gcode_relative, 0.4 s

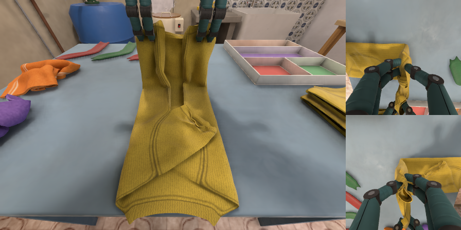R 503 -69 151, -1 0 -100, -100 0 1, 0, tips 0 -9 144, 12 8 145, -12 8 145. L 503 56 154, -1 0 -100, 100 -1 -1, 4, tips 0 11 144, 12 -10 145, -12 -10 146. Base. Head 0 46. Camera 189 0 220, 70 0 -72, 0 -100 0

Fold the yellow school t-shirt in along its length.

T1 G91 G1 X0.0 Y0.0 Z0.0 A0.0 B0.0 C0.0 S0.0
T2 G91 G1 X0.0 Y0.0 Z0.6 A0.0 B0.0 C0.0 S0.0
M100 (base) -107.7 0.0 -0.1
